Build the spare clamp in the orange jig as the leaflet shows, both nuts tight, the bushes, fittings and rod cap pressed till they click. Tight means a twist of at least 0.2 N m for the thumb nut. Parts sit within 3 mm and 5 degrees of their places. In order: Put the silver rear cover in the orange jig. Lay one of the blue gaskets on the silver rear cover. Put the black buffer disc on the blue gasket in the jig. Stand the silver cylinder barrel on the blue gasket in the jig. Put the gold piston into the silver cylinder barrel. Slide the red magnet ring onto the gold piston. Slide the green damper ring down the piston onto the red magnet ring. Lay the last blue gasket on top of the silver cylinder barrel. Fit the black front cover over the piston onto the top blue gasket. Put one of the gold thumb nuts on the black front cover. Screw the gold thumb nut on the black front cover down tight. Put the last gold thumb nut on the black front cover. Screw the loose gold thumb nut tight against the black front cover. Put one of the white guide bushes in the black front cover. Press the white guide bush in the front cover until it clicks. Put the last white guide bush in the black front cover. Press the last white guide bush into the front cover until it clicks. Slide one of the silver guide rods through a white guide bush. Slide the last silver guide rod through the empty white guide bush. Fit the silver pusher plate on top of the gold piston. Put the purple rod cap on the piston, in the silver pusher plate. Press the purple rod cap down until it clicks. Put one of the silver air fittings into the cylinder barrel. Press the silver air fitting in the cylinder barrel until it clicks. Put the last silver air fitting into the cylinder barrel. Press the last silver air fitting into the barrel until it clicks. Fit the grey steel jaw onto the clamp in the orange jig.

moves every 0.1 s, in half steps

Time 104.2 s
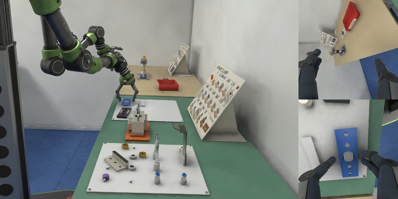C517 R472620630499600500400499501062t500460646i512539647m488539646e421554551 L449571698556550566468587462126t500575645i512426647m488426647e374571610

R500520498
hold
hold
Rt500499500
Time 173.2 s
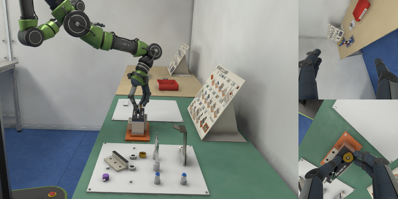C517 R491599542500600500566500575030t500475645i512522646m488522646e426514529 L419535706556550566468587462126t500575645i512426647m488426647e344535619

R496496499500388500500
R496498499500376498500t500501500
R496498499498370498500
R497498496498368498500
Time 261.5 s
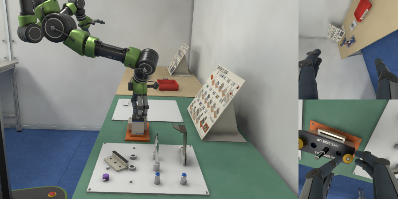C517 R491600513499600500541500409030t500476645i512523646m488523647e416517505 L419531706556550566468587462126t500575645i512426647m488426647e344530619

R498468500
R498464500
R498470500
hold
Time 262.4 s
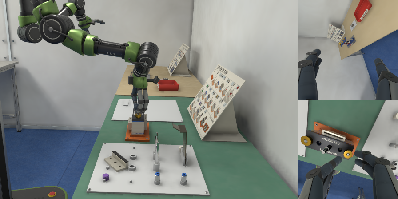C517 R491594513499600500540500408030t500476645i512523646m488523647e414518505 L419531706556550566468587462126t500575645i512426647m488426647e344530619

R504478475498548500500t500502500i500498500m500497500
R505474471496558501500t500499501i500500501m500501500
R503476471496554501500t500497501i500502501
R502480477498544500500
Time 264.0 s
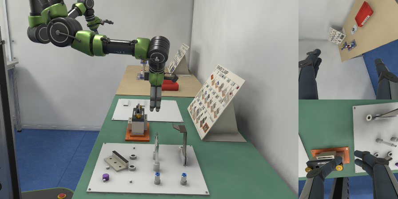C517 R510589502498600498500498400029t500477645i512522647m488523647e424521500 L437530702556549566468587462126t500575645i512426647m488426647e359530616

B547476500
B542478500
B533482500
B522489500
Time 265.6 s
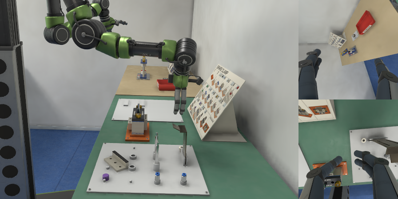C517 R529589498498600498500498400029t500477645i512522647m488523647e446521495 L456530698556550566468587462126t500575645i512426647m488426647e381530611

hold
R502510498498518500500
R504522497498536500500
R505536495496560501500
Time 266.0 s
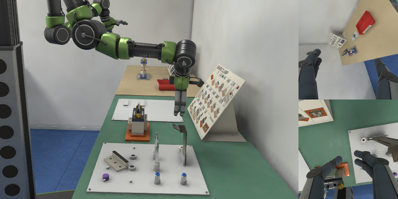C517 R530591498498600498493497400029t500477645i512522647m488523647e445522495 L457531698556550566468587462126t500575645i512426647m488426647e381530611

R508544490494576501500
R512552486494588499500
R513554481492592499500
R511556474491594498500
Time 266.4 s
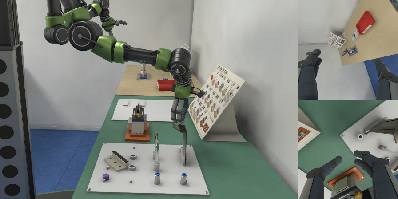C517 R532599496495600496450494414029t500477645i512522647m488523647e443523496 L456530698556550566468587462126t500575645i512426647m488426647e381530611

R511556461491594498500
R507558438491592496500
R503556418491586496500
R500552421491566496500
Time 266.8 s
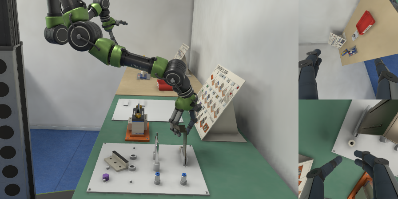C517 R534609486493600494411491454029t500477645i512522647m488523647e442523495 L456531698556550566468587462126t500575645i512426647m488426647e381530611

R499546437493546497500
R497532462
hold
R499504492498504498500
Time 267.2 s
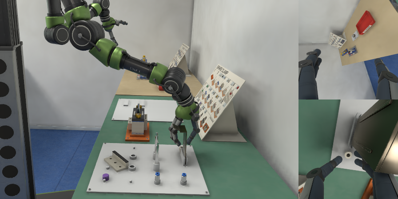C517 R534615479492599493406491468029t500477645i512522647m488523647e444522494 L456530698556550566468587462126t500575645i512426647m488426647e381530611

R498500498
hold
hold
hold
R496510501502510502500
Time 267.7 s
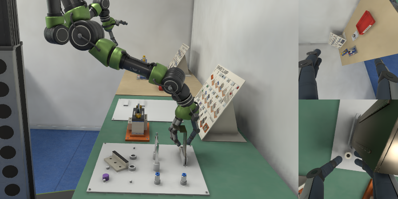C517 R534615479493599493405491469029t500477645i512522647m488523647e443522494 L456530698556550566468587462126t500575645i512426647m488426647e381530611

R496520501503518504500
R496528503503516504500
R498528500502510502500
R498520500
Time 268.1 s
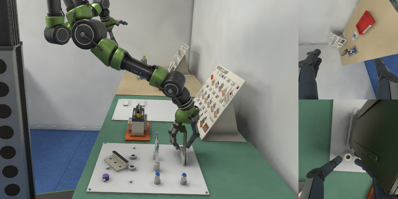C517 R533619479491599495403490476029t500477645i512522647m488523647e446521493 L456531698556550566468587462126t500575645i512426647m488426647e381530611

R498510500500502500500
hold
hold
hold
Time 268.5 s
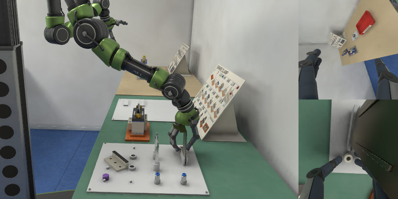C517 R533620480490599495403489477029t500477645i512522647m488523647e447520493 L456530698556550566468587462126t500575645i512426647m488426647e381530611

Rt500504500i500495500m500496500
Rt500505500i500494500m500495500
Rt500505500m500495500
Rt500505500i500494500m500495500
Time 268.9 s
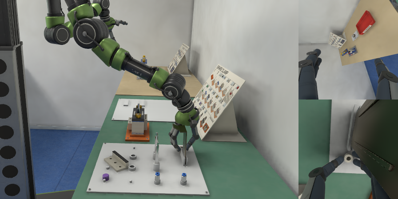C517 R533620480490599495403489477019t500481645i512517647m488518647e447520493 L456531698556550566468587462126t500575645i512426647m488426647e381530611

Rt500505500i500495500m500495500
Rt500501500i500498500m500499500
Rt500504498i500497498m500498499
Rt500507497i500494497m500496498
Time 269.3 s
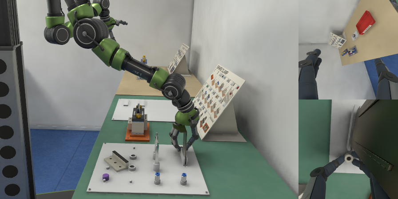C517 R533620480490599495403489477015t500484645i512515647m488515646e447520493 L456530698556550566468587462126t500575645i512426647m488426647e381530611

hold
Rt500507498i500493498m500495499
Rm500496499
hold
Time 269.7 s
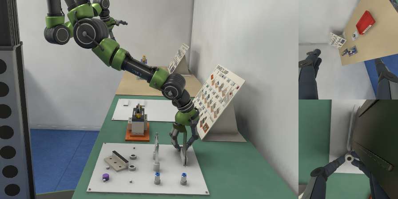C517 R533620480490599495403489477012t500485645i512515647m488514646e447520493 L456530698556550566468587462126t500575645i512426647m488426647e381530611

Rt500504498i500494498m500498499
hold
hold
R498480498
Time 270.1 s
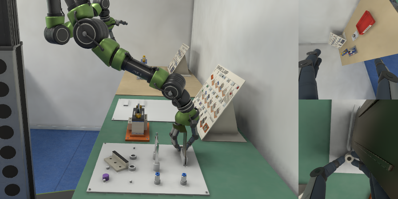C517 R533620480490599495403489477013t500485644i512515647m488514646e447520493 L456530698556550566468587462126t500575645i512426647m488426647e381530611

R496460501500498500500
R492446503502484498500
R486444511503468493500
R477452516506444489500
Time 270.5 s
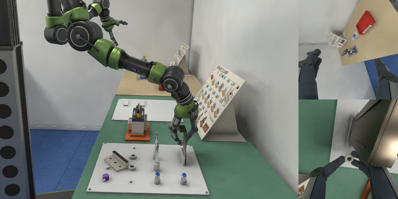C517 R533613480492600495405491470012t500485644i512515647m488513646e442523494 L456530698556550566468587462126t500575645i512426647m488426647e381530611

R470460524505426485500
R466468527505412483500t500506498i500492497m500498499
R467474528503408481500t500507498m500497499
R467478528500406480500
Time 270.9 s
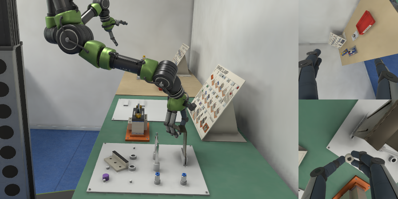C517 R527607484504600496431500428011t500485644i512515647m488513645e433526495 L456530698556550566468587462126t500575645i512426647m488426647e381530611

R467480530496406480500
R465480531494404479500i500491497
R465480529490406479500
R465482529488406480500
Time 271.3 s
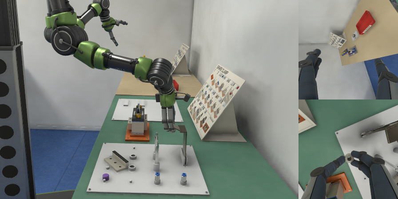C517 R522604489518598497477502403011t500485645i512515647m488512645e428527496 L456531698556550566468587462126t500575645i512426647m488426647e381530611

R465482529484406481500
R465482531482406481500
R465482531481408483500
R465482531479408486500m500499500
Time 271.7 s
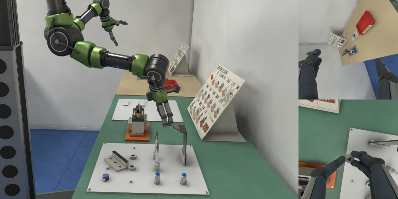C517 R518602494528596500523493403011t500485645i512515647m488512645e424528497 L456530698556550566468587462126t500575645i512426647m488426647e381530611

R465482529475408488500
R465482529475408488500
R465482529474408491500
R465482529475408494500
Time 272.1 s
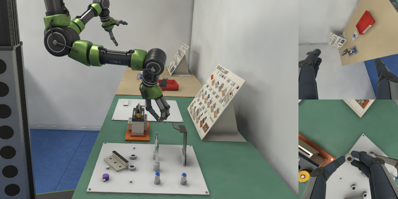C517 R512599499535594503571476434011t500485645i512515647m488512645e421529499 L456531698556550566468587462126t500575645i512426647m488426647e381530611

R467480528475408494500
R465480531475408496500
R465482531475408494500
R465482529474408493500
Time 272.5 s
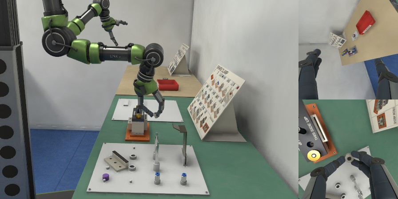C517 R506596504535593508592467481012t500485645i512515647m488513646e418529501 L456531698556550566468587462126t500575645i512426647m488426647e381530611

R465482529474406493500
R465480529474406491500
R465480529474408491500
R465480529474408489500
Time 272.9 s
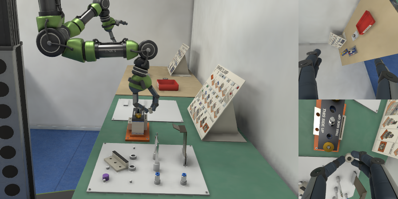C517 R501593509535593513586463534012t500485645i512515647m488513646e412530502 L456531698556550566468587462126t500575645i512426647m488426647e381530611

R465482529475408488500
R465482529475408486500
R465482529475408486500
R467480528475408486500t500505498i500492497m500499499
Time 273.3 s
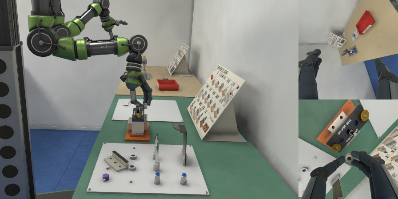C517 R496590514533593518554466577012t500485645i512515647m488513646e403530501 L456531698556550566468587462126t500575645i512426647m488426647e381530611

R467480528473408487500t500504499i500493497m500499500
R467482528474408489500
R465482529474408491500t500504499m500499500
R467482530477408494500
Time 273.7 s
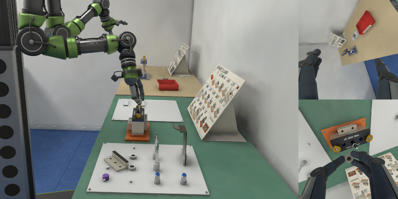C517 R490587519529594520506477597013t500484645i512515646m488513646e394529497 L456531698556550566468587462126t500575645i512426647m488426647e381530611

R467480530477408496500
R469482528479406498500
R469482528480406500500
R469482528482406501500
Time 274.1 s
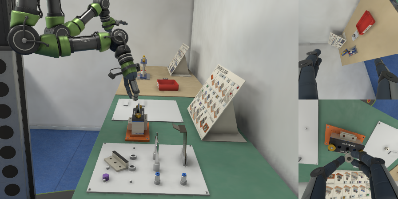C517 R485584524518596522456489589013t500484645i512515646m488513646e389528494 L456531698556550566468587462126t500575645i512426647m488426647e382530611

R471484528484406501500
R472486527488404502500
R475488529492404501500
R479492528496404501500
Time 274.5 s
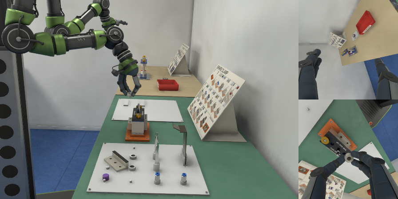C517 R481582529505598521416493554013t500484645i512515646m488513646e385527491 L456531698556550566468587462126t500575645i512426647m488426647e382530611

R485496527498404500500
R495508527500404502500
R511522526502408502500t500506498
R540548519504430501500i500493498m500498499
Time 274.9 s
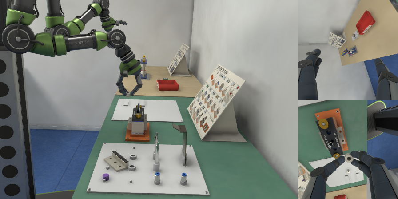C517 R480584534492598520401491505012t500484645i512515646m488513646e385527493 L456530698556550566468587462126t500575645i512426647m488426647e382530611

R567570510504458499500
R567576502t500507497i500492497m500497499
R553566499502492500500m500498499
R530542499
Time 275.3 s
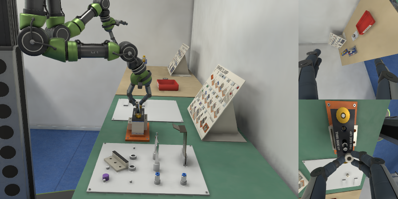C517 R489594535489597521401491492012t500485645i512515646m488513646e395529498 L456531698556550566468587462126t500575645i512426647m488426647e382530611

hold
Rt500505499i500493498
Rt500504499i500494498m500499500
R498500498
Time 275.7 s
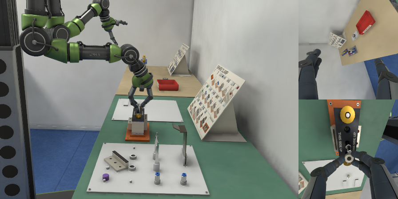C517 R491597535489597521401491491013t500485645i512515646m488513646e397529499 L456530698556550566468587462126t500575645i512426647m488426647e381530611

hold
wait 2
R498500498
hold
R498500498
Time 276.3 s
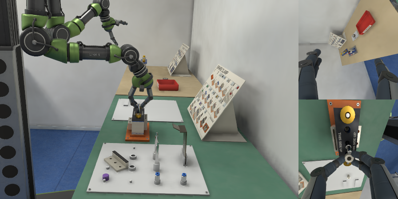C517 R491597535489597521401491491013t500485645i512515646m488514646e397529499 L456531698556550566468587462126t500575645i512426647m488426647e381530611

hold
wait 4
R500504500502502498500
R500508500501502496500
R500510500501502496500
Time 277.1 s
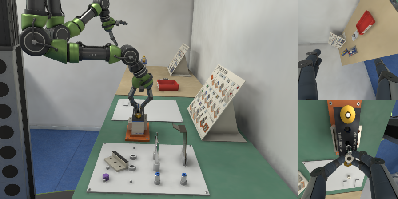C517 R491598535490597521401492492013t500485645i512515646m488514646e397529499 L456531698556550566468587462126t500575645i512426647m488426647e381530611

R500508500
hold
R498502498
hold
R499500496
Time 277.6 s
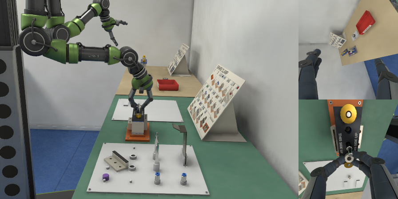C517 R492599535492597521401493492013t500485645i512515646m488514646e396529499 L456531698556550566468587462126t500575645i512426647m488426647e381530611

R499500494
R499500494498500498500
R498500498494500499500
R498500500490500500500
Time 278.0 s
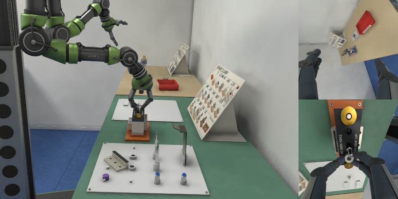C517 R492599534492597521401493492013t500485645i512515646m488514646e396529498 L456531698556550566468587462126t500575645i512426647m488426647e381530611

R499500504484500501500
R499502504480500500500
R499502506476500500500
R499502506476500500500
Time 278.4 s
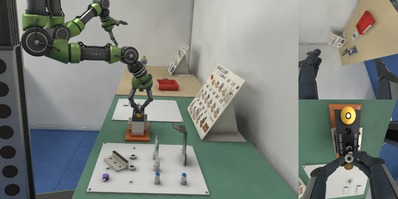C517 R492600535492599510401493493013t500485645i512515646m488514646e398530498 L456531698556550566468587462126t500575645i512426647m488426647e381530611

R499500506482500499500
R498500502
hold
hold
